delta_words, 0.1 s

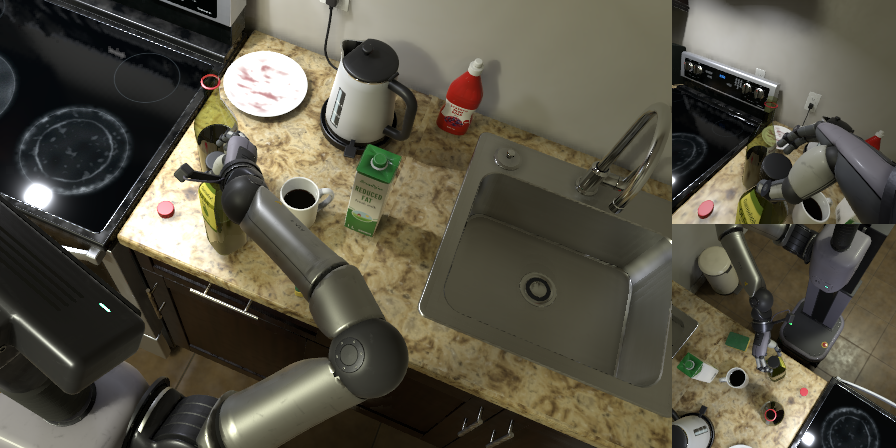R -116 886 587, -50 81 31, 36 -13 92, 47, tips 13 9 104, 20 69 105, 5 69 105, -8 34 55. Camera 2091, 8 88 47, 100 -9 0

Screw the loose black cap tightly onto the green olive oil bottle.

R down 2 away 1 close 8t500505500i500495500m500495500r500500500
